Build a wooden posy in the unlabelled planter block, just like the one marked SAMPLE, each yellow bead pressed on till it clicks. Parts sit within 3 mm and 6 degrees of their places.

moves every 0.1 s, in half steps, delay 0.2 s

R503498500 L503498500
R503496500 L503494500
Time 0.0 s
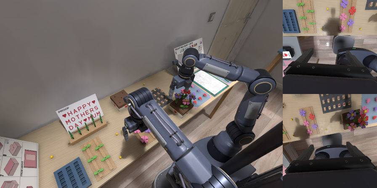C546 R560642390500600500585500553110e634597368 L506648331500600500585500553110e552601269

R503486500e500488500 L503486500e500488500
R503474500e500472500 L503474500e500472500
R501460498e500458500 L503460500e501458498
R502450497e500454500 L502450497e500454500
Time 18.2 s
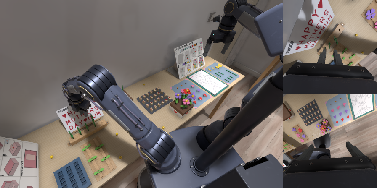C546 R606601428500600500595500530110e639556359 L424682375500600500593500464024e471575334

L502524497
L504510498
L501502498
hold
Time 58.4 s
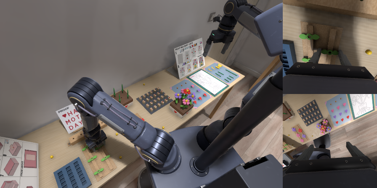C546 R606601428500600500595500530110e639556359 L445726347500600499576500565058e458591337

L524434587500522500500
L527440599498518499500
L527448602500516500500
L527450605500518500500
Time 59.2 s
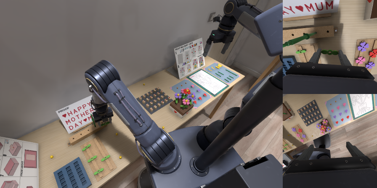C546 R606601429500600500595500530110e639556359 L454703379500600499590501545058e474577345

L527452605500520500500
L527452605500522500500
L529450606502522501500
L527450605502520501500
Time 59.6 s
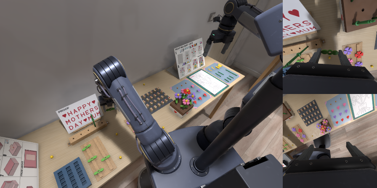C546 R606601428500600500595500530110e639556359 L459693401500600499595500531058e479578351

L527450605502520501500
L529452603501520498500
L529454606501520498500
L529458606500518500500
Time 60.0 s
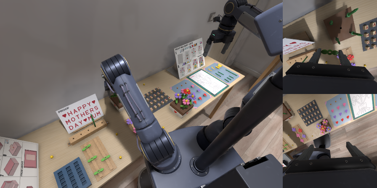C546 R606601429500600500595500530110e640556359 L465683423499600500599501517058e483581360

L529470603502520501500
L526490594502524501500
L519512570502524501500
L509528537500518500500
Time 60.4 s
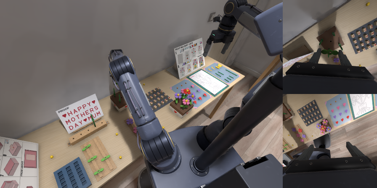C546 R606601429500600500595500530110e640556359 L471675445500600499600500503058e487591373

L501528511
L498516499503502500500
L500506497
hold
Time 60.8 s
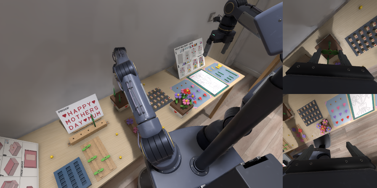C546 R607601429500600500595500530110e640556358 L474679455500600499600500490058e490601381

hold
hold
hold
hold
hold
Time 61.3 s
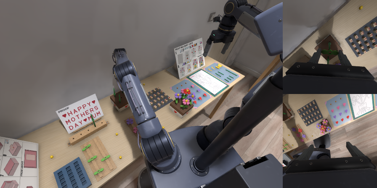C546 R606601429500600500595500530110e640556359 L473680455500600500600500490058e490601380

L498498496
hold
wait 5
L502516497
L501530496
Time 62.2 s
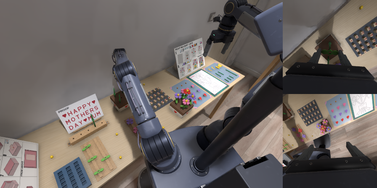C546 R606601429500600500595500530110e640556359 L473680455500600500600500490058e489601380

L501536496
L498528499
L501526498
L501528498
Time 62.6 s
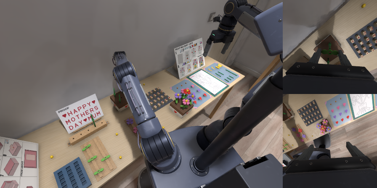C546 R606601429500600500595500530110e640556359 L473685454500600500600500490058e489602381

L501536498
L500546497
L500550497
L500546497
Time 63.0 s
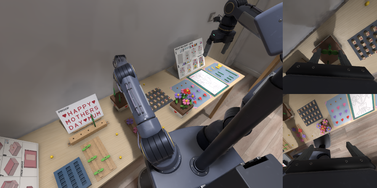C546 R607601429500600500595500530110e640556359 L473693454500600500600500490058e489605382

L501532498
L501520498
hold
L500502497
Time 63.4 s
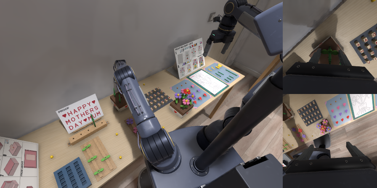C546 R606601429500600500595500530110e640556359 L473702454500600500600500490058e488610384

hold
hold
L501498498500502500514
L501498498500502500512
L501498498500500500500
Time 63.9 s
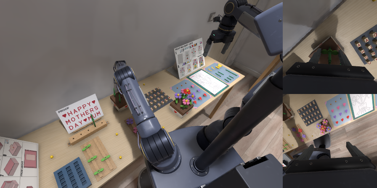C546 R606601429500600500595500530110e640556359 L473703454500600500600500490058e488611384

hold
L500494497
L500474497
L501446498
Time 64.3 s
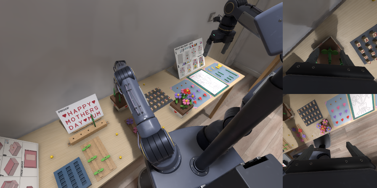C546 R606601429500600500595500530110e640556359 L473703454500600500599500490070e488611384

L501414498500498500500
L499398489500496500500
L483410457500488500500
L469442420500480500500
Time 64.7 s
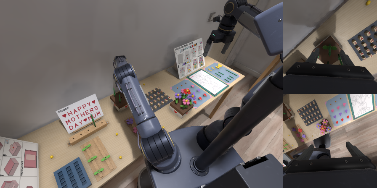C546 R606601429500600500595500530110e640556359 L473690454500600500600500491070e489606383

L454464396500478500500
L452478389500484500500
L452488389498486499500
L453492388498484499500
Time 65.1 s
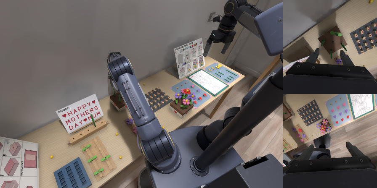C546 R606601428500600500595500530110e640556359 L466679438500600501600500503070e485590370

L455492389498482499500
L455490389500482500500
L453490388499482502500
L452490386499482502500
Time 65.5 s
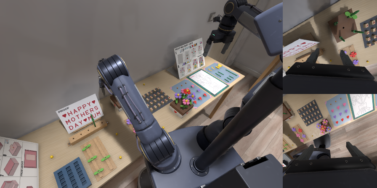C546 R606601429500600500595500530110e639556359 L456677416500600500599500514070e481579355

L453492388498482499500
L452492389498482499500
L453492390500482500500
L455490389500482500500
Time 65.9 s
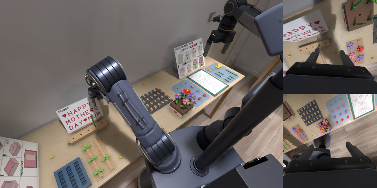C546 R606601428500600500595500530110e639556359 L446676393500600500596500527070e479572340

L453490388500482500500
L455496392498482499500
L455514392499478502500
L459534397499474502500
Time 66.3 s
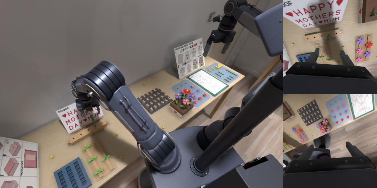C546 R606601428500600500595500530110e639556359 L436674371500600500592500539070e479567328

L465562412500472500500
L473586431498474499500
L481606452498476499500
L487610467500480500500
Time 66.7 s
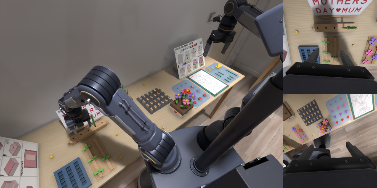C546 R606601428500600500595500530110e639556359 L428684352500600500584500555070e477568323

L493610479500482503500
L497602488500486503500
L501576496500490500500
L502550497500494500500
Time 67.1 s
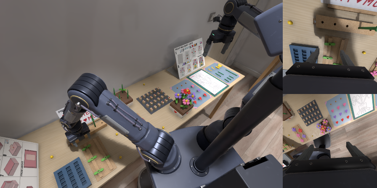C546 R606601428500600500595500530110e639556359 L425706346500600500575500566070e465580329

L501524498
L501510498
hold
hold
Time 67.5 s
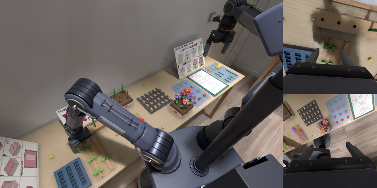C546 R606601428500600500595500531110e639556359 L425716345501600499572500569070e459588332

hold
hold
hold
L503498500
hold
L503498500
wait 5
L503512500
L503524500502500501500
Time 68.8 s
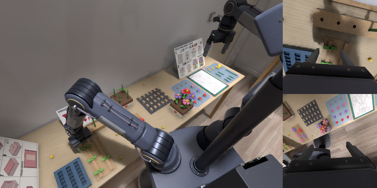C546 R606601428500600500595500530110e639556359 L426716346500600499573500569070e459588332

L501534498
L501534498
L502530497
L501522498
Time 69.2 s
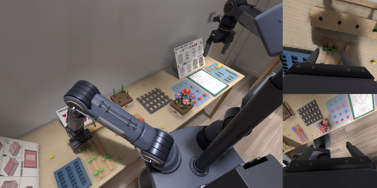C546 R606601428500600500595500530110e639556359 L426721346500600500573500569070e457591333

L501514498
L503506500
hold
hold
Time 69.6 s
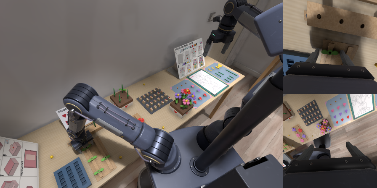C546 R606601428500600500595500530110e639556359 L426726346500600500573500569070e454595334

L501498498500500500483
hold
hold
hold
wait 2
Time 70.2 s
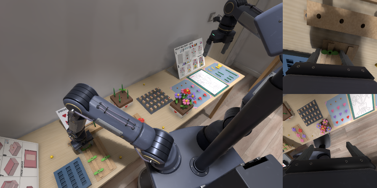C546 R606601428500600500595500530110e639556359 L426726346500600500573500569059e454596334

L500494500
L502476501500498500500
L503452502500494500500
L513426513500488500500
L521412529500482500500
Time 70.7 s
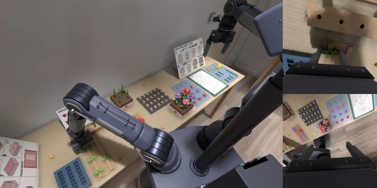C546 R606601428500600500595500530110e639556359 L425725346500600500572500569058e455594334

L534410551500480500500
L544426564500482500500e555448517
L550442576500482500500
L553454585500484500500
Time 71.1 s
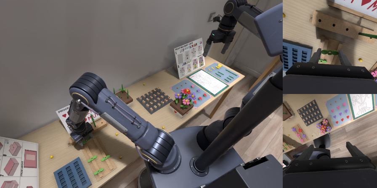C546 R606601428500600500595500530110e639556359 L428711350500600500566500576058e465582335

L558462591500484500500
L560466589500484500500
L558468588500484500500
L558468591500484500500
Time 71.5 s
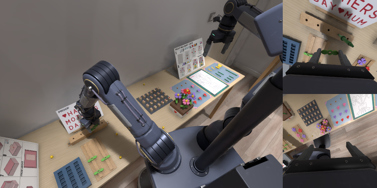C546 R606601429500600500595500530110e639556359 L440699369499600500555500584058e475575341

L557470590500484500500
L558470591501484498500
L557470590501484498500
L557470590500484500500
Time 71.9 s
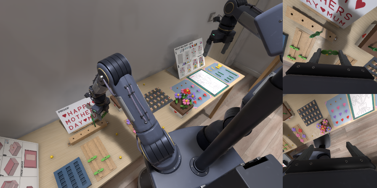C546 R606601428500600500595500530110e639556359 L452692387499600499545501590058e484573350

L557470590500484500500
L558468591500484500500
L558468591503484500500
L557470590502484501500
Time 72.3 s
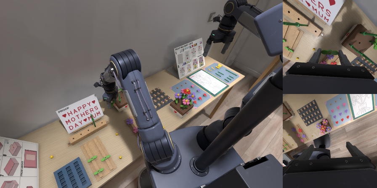C546 R606601429500600500595500530110e639556359 L463686406500600499534501594058e493573358

L558472591500486500500
L557474590500488500500
L553480585501486498500
L549488574503484500500
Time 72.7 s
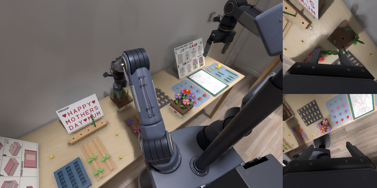C546 R606601428500600500595500530110e640556359 L474681422499600499524501597058e501576366

L530502546502486501500
L512514520500490500500
L500516503
L500510497
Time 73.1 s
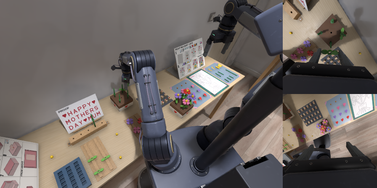C546 R607601429500600500595500530110e640556359 L485678440499600499513501599058e507582374

L500502497
hold
hold
hold
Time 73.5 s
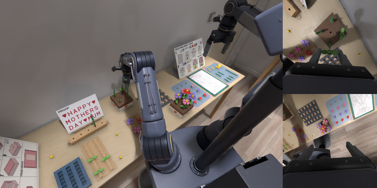C546 R607601429500600500595500530110e640556359 L485681440500600499511501599058e507584376

hold
L498500496
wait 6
L501514498
L502528497
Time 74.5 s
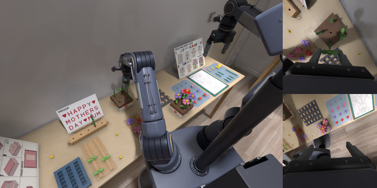C546 R607601429500600500595500530110e640556359 L485681440500600499511501599058e507584376

L501534496
L500530497
L500528497
L501528498
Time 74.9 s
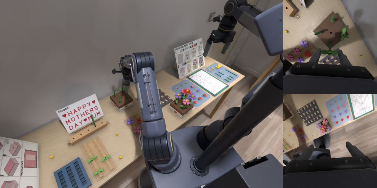C546 R607601429500600500595500530110e640556359 L485686440500600499511501599058e507585377

L501536498
L500544500
L500550497
L500546497
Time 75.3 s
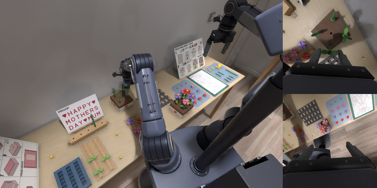C546 R607601429500600500595500530110e640556359 L485693440500600499511501599058e507589379

L500534497
L500520497
L501508498
hold
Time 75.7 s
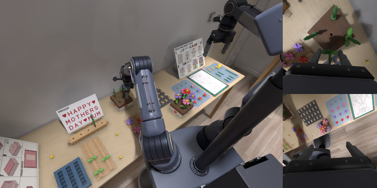C546 R607601429500600500595500530110e640556359 L485702440500600499511501599058e506594383

hold
hold
L500498497500500500514
L500498497500500500512
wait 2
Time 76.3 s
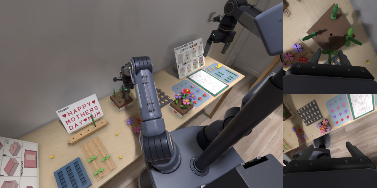C546 R607601429500600500595500530110e640556359 L485703440500600499511501599058e506594383

hold
hold
L500496500
L500474500
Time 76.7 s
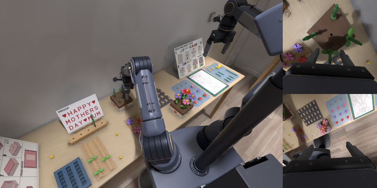C546 R607601429500600500595500530110e640556359 L485703440500600499511501599070e506594383

L500446497
L500414497502502501500
L497396490502504501500
L491408463500516500500
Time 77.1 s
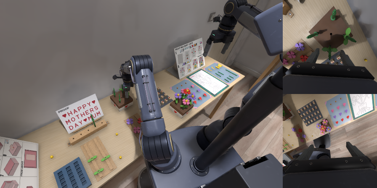C546 R607601429500600500595500530110e640556359 L485696440500600499511501599070e506591381

L482436428498528499500
L478476402498530499500
L475506389500526500500
L474526386500522500500
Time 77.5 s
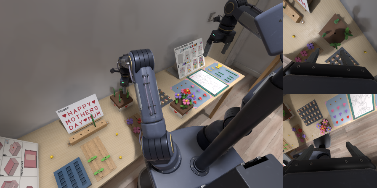C546 R607601429500600500595500531110e640556359 L482679431500600500524500597070e505579371

L473534385500520500500
L473536388500520500500
L474536386500522500500
L475534389498522499500
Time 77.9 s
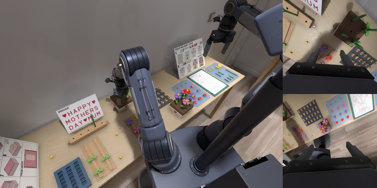C546 R607601429500600500595500530110e639556359 L477685408500600500539500592070e499571358

L474534386498522499500
L473536388500522500500
L475536389500522500500
L475536389499522502500
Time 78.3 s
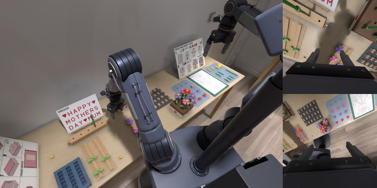C546 R606601429500600500595500530110e639556359 L471693385500600500554499584070e492568349

L474536386499520502500
L474534386500520500500
L475534389500520500500
L475536389500518500500
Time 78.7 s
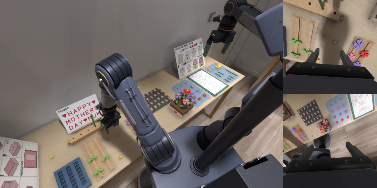C546 R606601429500600500595500530110e639556359 L466700362500600500566500575070e484568340

L476538390500516500500
L475542395500518500500
L480542411500522500500
L489538443499518502500
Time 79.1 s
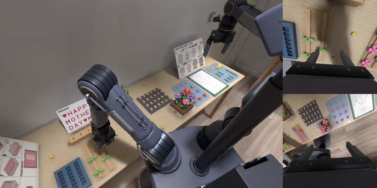C546 R606601429500600500595500530110e639556359 L461707343500600501574499567070e474572330

L495530474499512502500
L501518493
L501508498
L501502498500500500500
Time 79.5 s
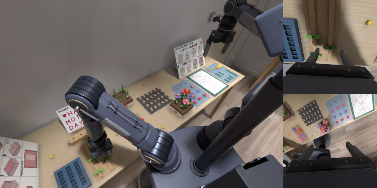C546 R606601429500600500595500530110e639556359 L458716330500600500582500557070e465579325

hold
hold
hold
hold
hold
